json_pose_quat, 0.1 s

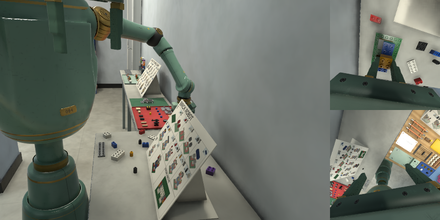R 451 -147 528, 0 0 -100, 0 -100 0, 110. L 278 547 88, 0 0 -100, -70 -72 0, 31. Base. Camera 797 -432 567, -51 79 -34, 83 55 6
{"right": {"position": [0.451, -0.147, 0.528], "rotation": [0.001, -1.000, 0.000, 0.001], "gripper": 0.110}, "left": {"position": [0.278, 0.547, 0.088], "rotation": [0.001, -0.927, 0.375, 0.000], "gripper": 0.031}, "base": [0.000, 0.000, 0.000]}

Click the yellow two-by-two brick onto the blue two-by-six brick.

{"left": {"position": [0.277, 0.547, 0.086], "gripper": 0.021}}
